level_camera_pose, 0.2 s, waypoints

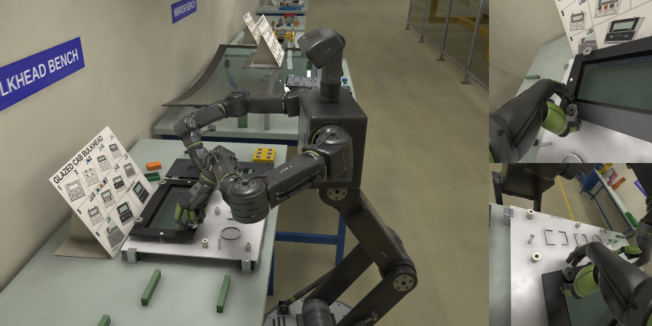R -133 765 1423, 0 100 0, 67 0 -74, 43, tips 15 18 125, 24 76 125, 6 76 125, -10 40 66, -22 39 59. L -171 765 1176, 0 100 0, 85 0 53, 43, tips 15 -18 124, 23 -76 125, 6 -76 125, -9 -40 66, -21 -39 59. Base. Camera 846, -1 43 90, 100 1 0
R467691606500600500567500426043t500500500i500500500m500500500r500500500l500500500 L457691544500600500585500553043t500500500i500500500m500500500r500500500l500500500 B500500500

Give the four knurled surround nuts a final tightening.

R467692606500600500567500426044l501499500 L457691544500600500585500553044
